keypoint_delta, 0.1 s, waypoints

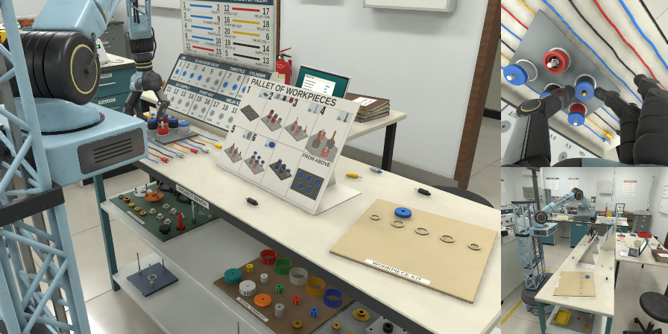R -379 500 1603, 5 100 -1, -99 5 14, 34, tips 0 -30 176, 30 95 176, 0 27 178, -30 97 176. Base. Camera 566, 0 41 91, 100 1 0

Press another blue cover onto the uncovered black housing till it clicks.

R500499498484501505514499501t500505498i500500500m500491497r500500500 B500500500
